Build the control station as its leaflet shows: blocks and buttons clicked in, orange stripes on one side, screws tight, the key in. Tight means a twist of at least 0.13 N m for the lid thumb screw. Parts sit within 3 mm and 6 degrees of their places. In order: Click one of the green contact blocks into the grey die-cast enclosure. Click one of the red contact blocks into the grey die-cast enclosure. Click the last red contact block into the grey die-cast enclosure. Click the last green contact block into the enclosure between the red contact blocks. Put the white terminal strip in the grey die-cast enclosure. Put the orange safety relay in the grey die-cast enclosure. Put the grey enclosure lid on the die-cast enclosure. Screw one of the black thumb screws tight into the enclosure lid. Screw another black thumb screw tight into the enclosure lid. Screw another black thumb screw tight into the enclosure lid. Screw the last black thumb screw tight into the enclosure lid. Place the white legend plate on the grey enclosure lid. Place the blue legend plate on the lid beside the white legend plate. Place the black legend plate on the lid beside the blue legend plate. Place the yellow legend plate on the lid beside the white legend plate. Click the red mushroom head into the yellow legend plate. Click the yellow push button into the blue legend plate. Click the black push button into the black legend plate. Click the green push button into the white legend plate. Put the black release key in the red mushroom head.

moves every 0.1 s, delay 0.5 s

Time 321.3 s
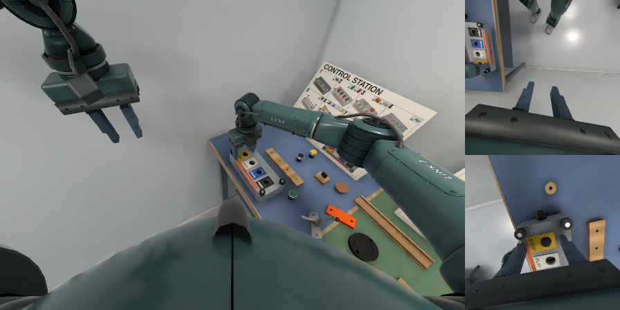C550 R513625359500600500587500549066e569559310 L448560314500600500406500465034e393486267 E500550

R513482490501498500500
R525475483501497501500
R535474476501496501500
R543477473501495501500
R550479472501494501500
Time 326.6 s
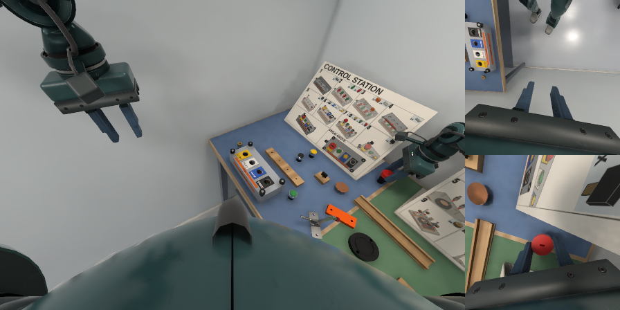C550 R643630338484598509550500587039e630549266 L448560314500600500406500465034e393486266 E500550

R493466498500495500500
R480463492500492500500
R463466486500489500500
R449477482500486500500
R440490479499484501500
R436497477499483501500
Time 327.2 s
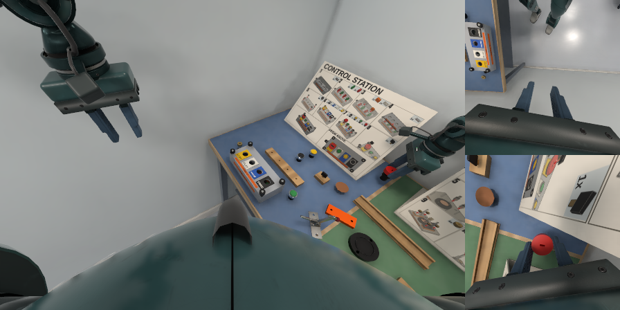C550 R642623338484598508549500587039e631547264 L448560314500600500406500465034e393486266 E500550

R437500476499482501500
R438500476499481501500
R437499476500480501500
R436499479500480501500
R434500485499480501500e493508526
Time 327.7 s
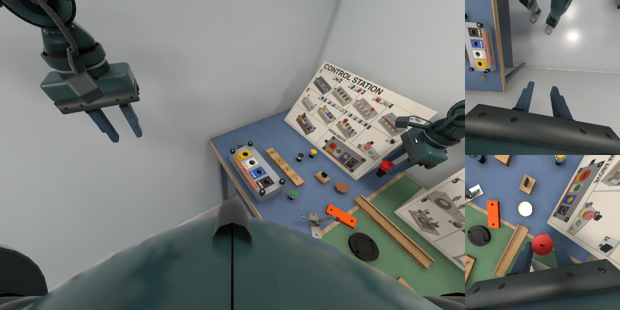C550 R621609331484599505528499596039e635541254 L448560315500600500406500465034e393486267 E500550

R435500498499480500500e487511541
R437500512500479500500e478515553
R440499524500479500500e470515559
R445497534500480501500
R449495539500481501500
